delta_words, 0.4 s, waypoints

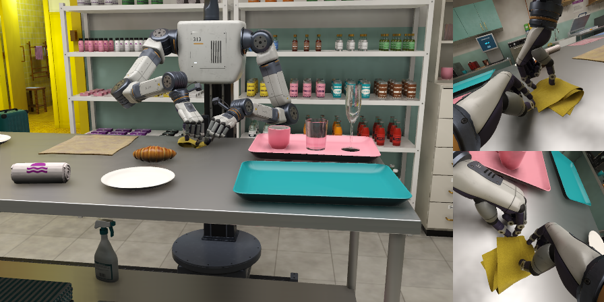R -127 360 1639, -12 99 12, 70 17 -69, 24, tips 15 19 124, 16 74 125, 7 43 74, -10 40 66, -21 39 59. L -73 370 1664, -50 80 -32, 20 47 86, 0, tips 16 -39 124, 16 -56 125, 6 -44 74, -10 -40 66, -21 -39 60. Base. Camera 1288, 0 24 97, 100 1 0

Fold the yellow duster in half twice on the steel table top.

R right 3 up 11 tipnear 1 cw 4 tipright 4t500500500i500500500m500500500r500500500l500500500 L down 2 tipaway 0 open 4t497508501i500500501m500500500r500500500l500500500 B500500500
